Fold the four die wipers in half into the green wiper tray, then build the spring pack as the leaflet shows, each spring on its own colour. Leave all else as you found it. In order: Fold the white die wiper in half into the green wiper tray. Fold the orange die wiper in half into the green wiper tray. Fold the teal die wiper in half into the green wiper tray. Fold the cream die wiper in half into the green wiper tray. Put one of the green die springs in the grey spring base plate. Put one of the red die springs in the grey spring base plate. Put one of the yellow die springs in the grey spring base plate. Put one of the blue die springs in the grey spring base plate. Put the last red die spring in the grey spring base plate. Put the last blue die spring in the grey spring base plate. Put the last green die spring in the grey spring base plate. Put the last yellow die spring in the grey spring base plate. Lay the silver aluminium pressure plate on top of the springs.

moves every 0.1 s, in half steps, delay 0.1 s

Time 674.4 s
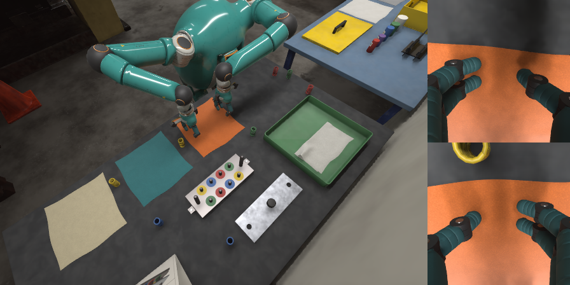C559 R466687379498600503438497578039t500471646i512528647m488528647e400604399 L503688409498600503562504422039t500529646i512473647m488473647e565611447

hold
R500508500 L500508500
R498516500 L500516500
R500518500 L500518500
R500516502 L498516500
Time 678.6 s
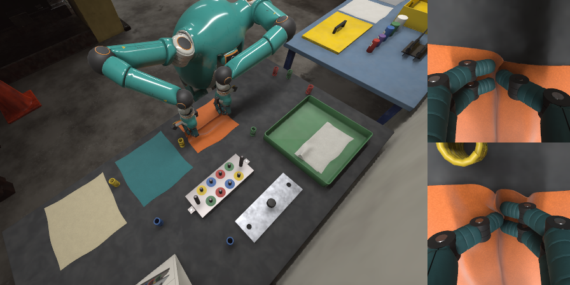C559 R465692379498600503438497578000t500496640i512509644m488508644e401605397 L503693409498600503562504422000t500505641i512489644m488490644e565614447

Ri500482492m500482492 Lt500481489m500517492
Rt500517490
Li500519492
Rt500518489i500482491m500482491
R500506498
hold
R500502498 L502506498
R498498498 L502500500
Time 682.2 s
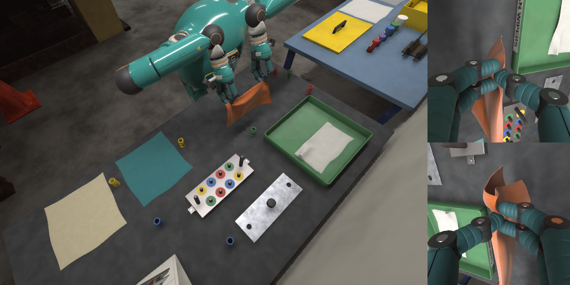C559 R513644382526592470440539570000t500497641i512508645m488507645e431609375 L549645413525592470560461430000t500503642i512493644m488492645e592582477

R559502495493498493500 L561502499493498493500
R559500495493498493500 L561502497493500493500
R561500495493500493500 L561500495493500493500
R563500495491500493500 L561498495493500493500
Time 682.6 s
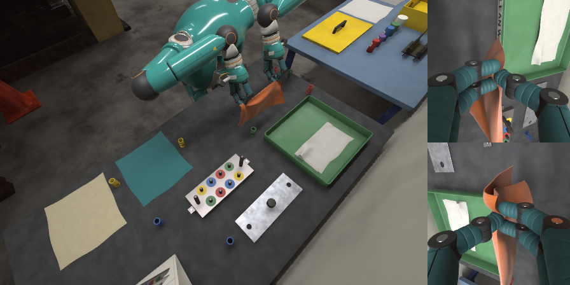C559 R527644381530589466442545568000t500497641i512508645m488507645e444612371 L563645412530589466558454433000t500503642i512493644m488492645e600583483

R561502493491500493500 L561500495493498493500
R559502491493500493500 L561500493493498493500t500480487
R562502489493500493500 L561500491493500493500
R562500489493498493500 L564502489493500493500e523510527
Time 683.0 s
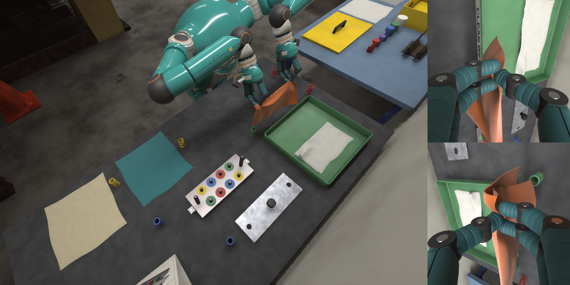C559 R541644379534585461444552565000t500497641i512508645m488507645e457614369 L576645410535585461556448436000t500503642i512493644m488492645e606586489

R562500487493498493500 L564502489493498493500e521508527
R560498485491500493500 L562500489493500493500e519510524
R560500487493500493500 L560500489493500493500e520512522
R556500488493500493500 L556500488493498495500e516510520
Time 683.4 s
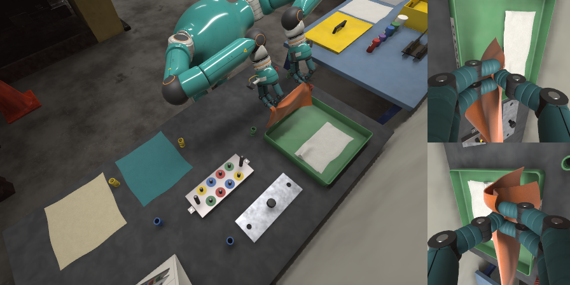C559 R554644376539582457446558561000t500497641i512508645m488507645e467615369 L590645408539581457553442439000t500503642i512493644m488492645e610588494

R546502489495500495500 L546500489495498495500
R533500492496500498500 L533500492496500496500
R519498494496500498500 L519498494
L508500497
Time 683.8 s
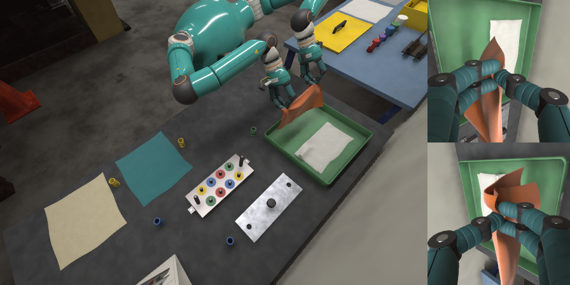C559 R562644374540579454448561560000t500497641i512508645m488507645e473616370 L598645406541579455552439441000t500503642i512493644m488492645e612590497

R500500500
R500500500
hold
hold
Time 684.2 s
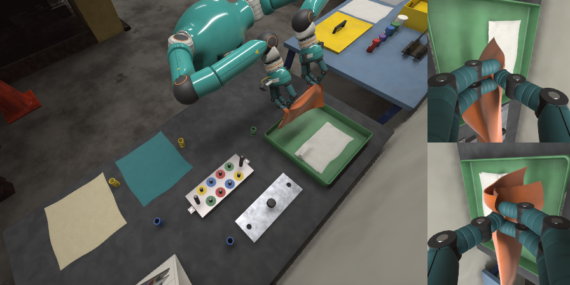C559 R562644374541579454448561559000t500497641i512508645m488507645e473616370 L598645406541579455552439441000t500503642i512493644m488492645e612590497

hold
hold
hold
hold
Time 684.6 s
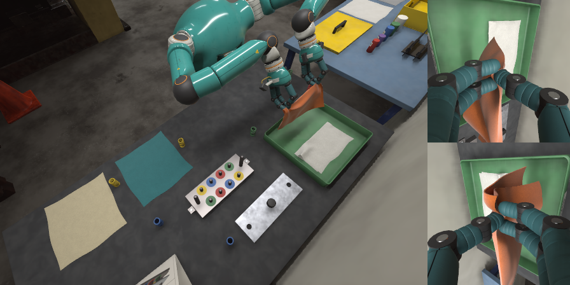C559 R562644374541579454448561559000t500497641i512508645m488507645e473616370 L598645406541579455552439441000t500503642i512493644m488492645e612590497

hold
hold
hold
R509500493498500498500 L509500493498500500500
R518500484 L520500484496500498500
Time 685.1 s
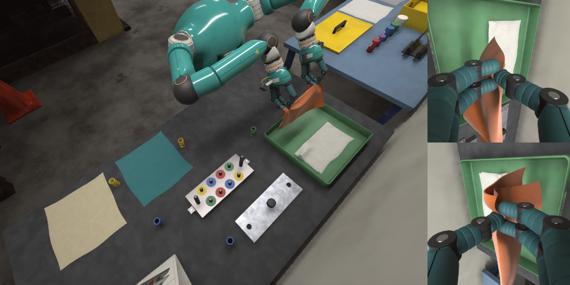C559 R564644373542578453449562559000t500497641i512508645m488507645e474616370 L600645405541579454552438441000t500503642i512493644m488492645e612590497

R529502475496500498500 L529502475496500496500
R538504466495500495500 L538504470495500495500
R545506461493500493500 L544506465493500495500
R547508461493500493500 L547508461493500495500
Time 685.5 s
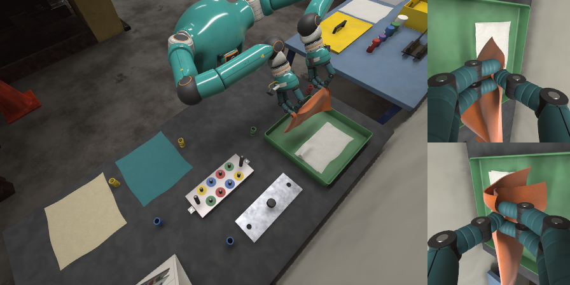C559 R571645367544575451450566557000t500497641i512508645m488507645e478618371 L607645399544576451550434443000t500503642i512493644m488492645e613593495

R547510461493500493500 L547508459493500493500e498510484
R545510459493500493500 L545510457493500493500
R543510457493500493500 L544510455493500493500
R543512457493500493500t500518489 L543512457493500493500
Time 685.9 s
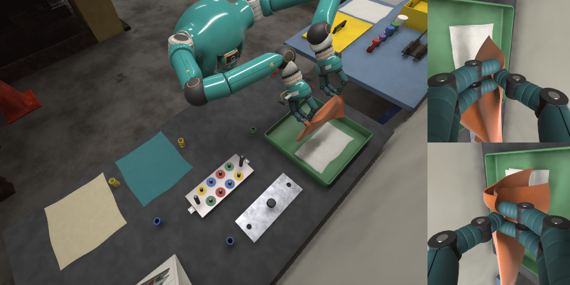C559 R583647357547570447454571553000t500497641i512508645m488507645e483621372 L618648388548570447547429447000t500503642i512494644m488492645e613596490

R543512457493500493500e521506507 L541510460493500493500
R541512458493500493500 L539512462493500493500
R537512458493500495500 L539516458493500495500
R535518458495500495500 L539518456493500495500
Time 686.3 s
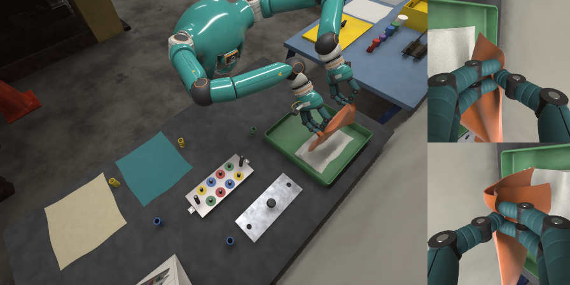C559 R591650348550566444456575550000t500497641i512508645m488507645e488623373 L626650380550566444544425450000t500503642i512494644m488492645e612602485

R535524458495500495500 L539524458
R537530458495500495500 L537530462496500498500
R532534464 L530532467496500498500e491522477
R526534467496500498500 L528530471496500496500
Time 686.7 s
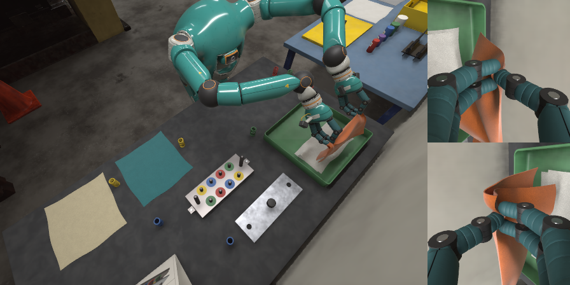C559 R599657339551563442458578547000t500497641i512508645m488507645e494627376 L635657371552563442542423453000t500503642i512494644m488492645e610608479

R519526474 L521524476
R514518484498500498500 L514520482498500498500
R505512495 L505514493
R496510504 L498510504
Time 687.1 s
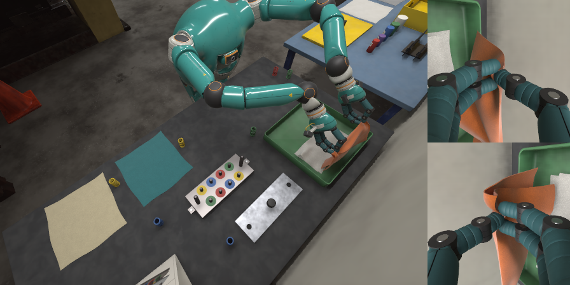C559 R602660336552562441459579547000t500497641i512508645m488507645e497630377 L637661367553562442541422453000t500503642i512494644m488492645e609612475

R489512509 L493510509500500502500
R486516513502500502500 L490516513502500502500
R486518513504500502500 L486520515502500502500
R486518515504500502500 L486520516504500502500
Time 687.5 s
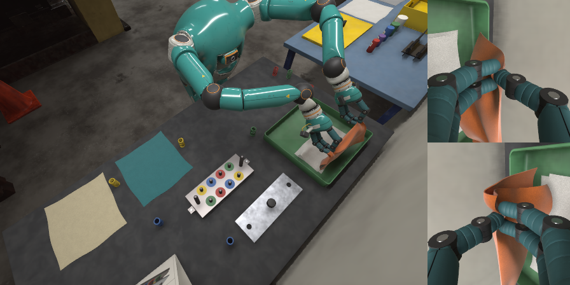C559 R599663338552563442458578547000t500497641i512508645m488507645e495631376 L635664370552563442542422453000t500503642i512494644m488492645e610612477

R486520518504500502500 L486522518504500504500
R486520518504500504500 L486520520504500504500
R486520518504500504500 L486520520505500505500
R484520518505500505500 L486518518505500505500
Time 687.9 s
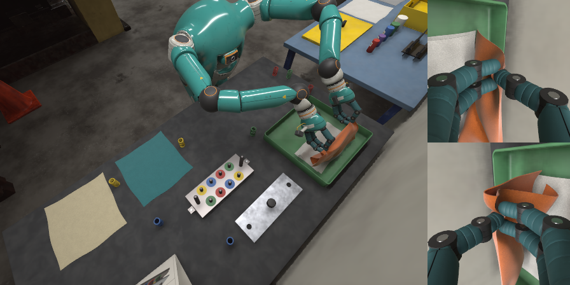C559 R596668342550566444456575549000t500497641i512508645m488507645e492633375 L632669374550566444544425450000t500503642i512494644m488492645e612612479

R484520516505500505500 L484520518505500505500
R484520516505500505500 L484520518505500505500
R484522516505500505500 L486518516505500505500
R486520515504500504500 L486518516504500504500
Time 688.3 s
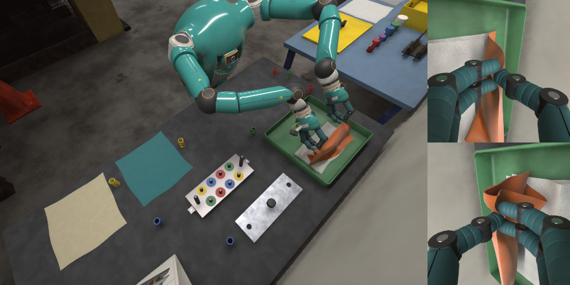C559 R592673346548570447454572552000t500497641i512508645m488507645e490634374 L628673378547570447547429447000t500503642i512494644m488492645e613613481

R486520515504502504500 L486522516505500505500
R488522515505502505500 L488524515505500505500
R488522515505500505500 L488524515505500505500e500498500
R488522515505500505500 L488524515505500505500
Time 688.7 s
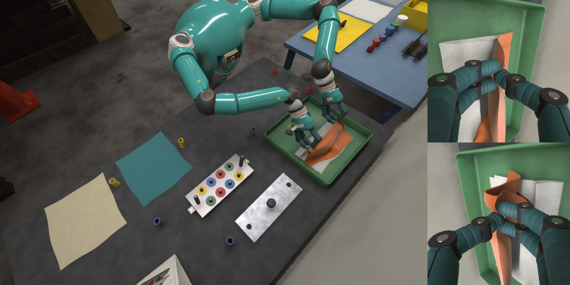C559 R590677349545573449452568555000t500497641i512508645m488507645e489636373 L625678381545574449549432445000t500503642i512494644m488492645e614613481

R486522515505500505500 L488522515505500505500
R488524515505500505500 L490522515505500505500
R488524515505500505500 L490522517506500503500
R488524515 L488522517504500502500
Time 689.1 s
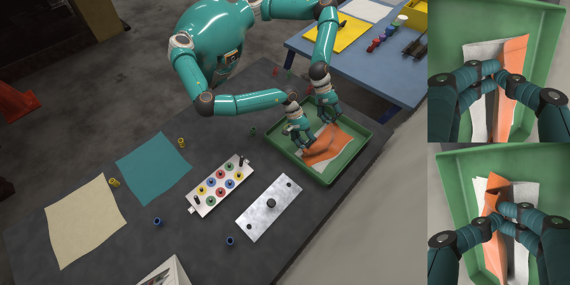C559 R587683353543577452450564558000t500497641i512508645m488507645e488637373 L623683385543577452551436442000t500503642i512494644m488492645e614614482

R488522513504500502500 L488522515504500502500
R489518511504500502500 L491520511502500502500
R491514509502500502500 L493516507502500502500
R493512505502500502500 L495510505
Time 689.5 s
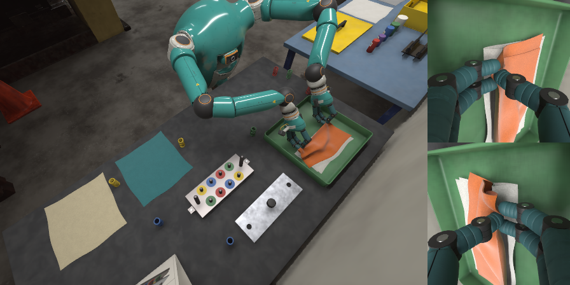C559 R584687356541578454448562559000t500497641i512508645m488507645e486639373 L620688387541579454552438441000t500503642i512494644m488492645e615616482

R498508502
hold
R500500500
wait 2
R498500502 L500502502
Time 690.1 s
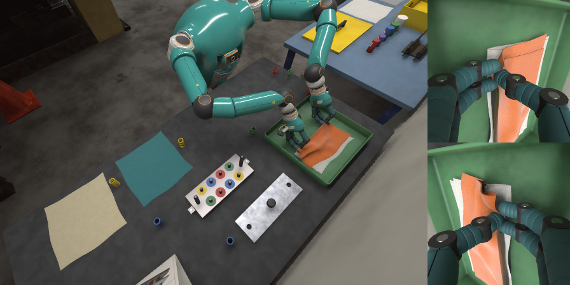C559 R584688356541579454448562559000t500497641i512508645m488507645e486640373 L620688388541579454552438441000t500503642i512494644m488492645e615616482

R495500505 L498502504
R493500507 L497500506
R491500509 L495500505
R491500511500502500500 L495500507
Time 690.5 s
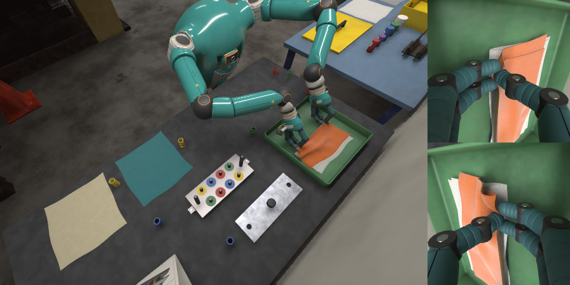C559 R582688358541579454448562559000t500497641i512508645m488507645e485640372 L619688389541579454552438441000t500503642i512494644m488492645e615616483

R488500513 L493500507500502500500
R488500513 L493500507
R488500513 L495500507
R490500513500502500500 L495500507
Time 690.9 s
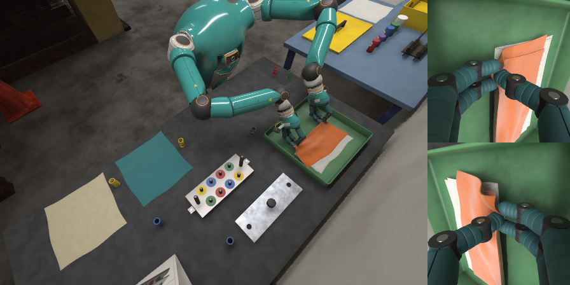C559 R580688360541579454449562560000t500497641i512508645m488507645e484640372 L618688390541579453551438441000t500503642i512494644m488492645e616616484

R491502511 L495500507
R493502507 L497500508
R495500505
L500500502
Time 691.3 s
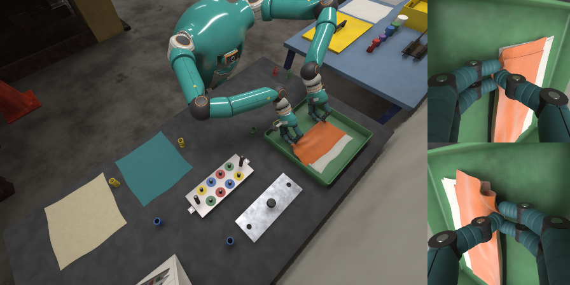C559 R579688362541579453449562560000t500497641i512508645m488507645e483640371 L617688392541579454551438441000t500503642i512494644m488492645e616615485

hold
hold
L500500500500502500500
Rt500512494i500487494m500488494 Lt500486492i500512494m500514493
Rt500500501i500497499m500498499 Lt500499500i500502500m500504499
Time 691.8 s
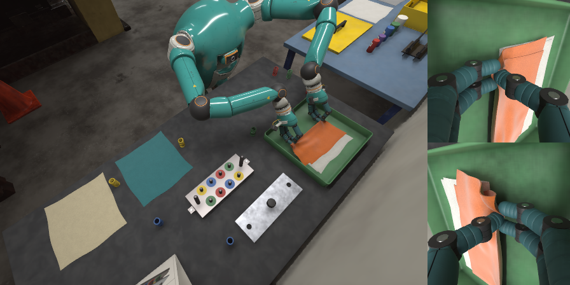C559 R579688362541579453449562560000t500497641i512508645m488507645e483640371 L617688392540579453551438440000t500503642i512494644m488492645e616615485

Rt500491505i500504502m500505502 Lt500509503i500495502m500496501
Rt500489505i500505502m500506502 Lt500511504i500494502m500495502
Rt500488504i500505501m500505501 Lt500511503i500494501m500495501
Rt500492501i500505501m500505501 Lt500508502i500494501m500495501
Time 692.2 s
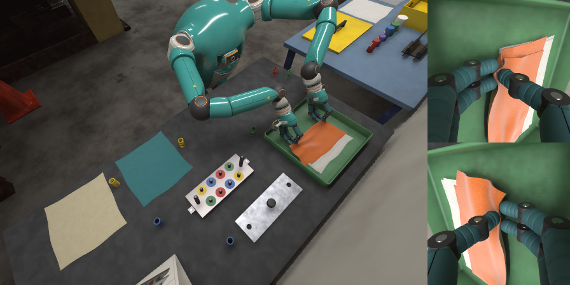C559 R579688362540579453449562560005t500489645i512511646m488511646e483640371 L617688392541579453551438440005t500511645i512489646m488489646e616615485

R500498502t500494500i500505500m500505500 L498498500t500506500i500494500m500495500
R500496502t500498499 L498494500t500503500i500496500
R500494500t500495500i500507500m500507500 L500492500t500506500i500494500m500493500
R500494500 L500494500i500495500
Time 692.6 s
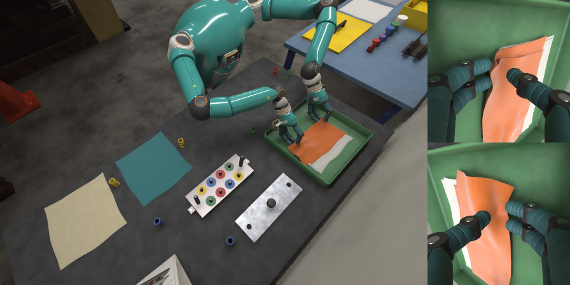C559 R579687362541579453449562560018t500482645i512517647m488517647e483640371 L617687392540579453551438440019t500519646i512483647m488483647e616615485

R496494504t500496500i500504500m500504500e496488498 L495496505m500496500
R491492509 L491494509t500501500
R490488513 L490488513
R488484515 L488484515
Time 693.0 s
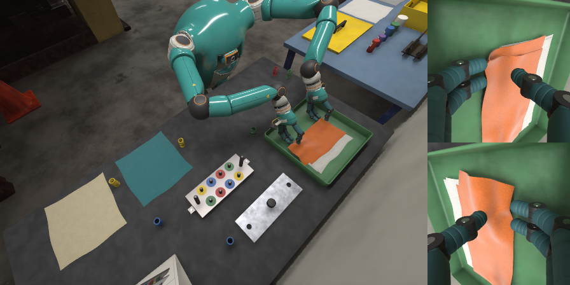C559 R577686364541579453449562560026t500478646i512521647m488521647e482637371 L616686393540579453551438440026t500522646i512479647m488479647e617614487

R488478515 L488480515e501480508
R486472515t500498500i500502500m500502500e498488500 L486474515502500502500t500502500i500498500m500498500e499476510
R486456518504500504500e498478498 L482460520505500505500e498468514
R483446524509500509500t500497500i500503500m500503500e500466498 L475448525509500507500t500503500i500497500m500497500
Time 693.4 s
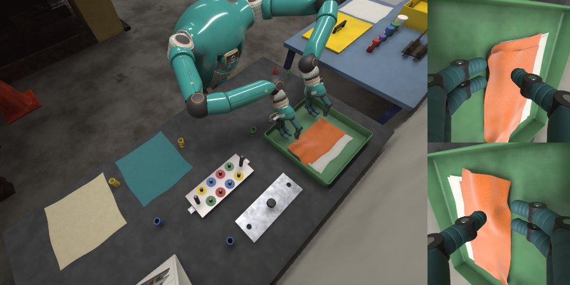C559 R574680367540579454449561560028t500477646i512522647m488522647e480634370 L613681397540579454552439440028t500523646i512478647m488478647e617609489

R485430526511500509500 L473434527511500509500
R483436524511500509500i500502500m500502500 L470440529511500509500i500498500m500498500
R478458516509500507500 L469458521509500507500
R471478511505500505500t500499500i500502500m500502500 L468476514507500505500t500501500i500499500m500499500
